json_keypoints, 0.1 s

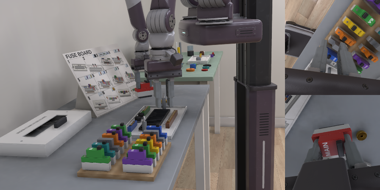R 311 -133 93, 0 0 -100, -94 -34 0, 45. L 283 510 169, 0 0 -100, 99 14 0, 23. Base. Camera 378 1518 427, -3 -97 -22, -100 5 -6
{"right": {"points": [310.9, -132.9, 213.4, 341.3, -122.3, 93.4, 280.4, -143.9, 93.5]}, "left": {"points": [282.1, 510.6, 288.6, 303.9, 513.2, 168.6, 261.3, 507.2, 168.5]}, "base": [0.0, 0.0, 0.000]}

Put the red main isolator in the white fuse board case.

{"right": {"points": [313.9, -119.9, 213.8, 340.9, -112.9, 93.9, 287.9, -126.1, 93.7]}, "left": {"points": [282.2, 510.6, 288.5, 304.0, 513.3, 168.6, 261.3, 507.3, 168.4]}, "base": [0.1, -0.1, 0.000]}
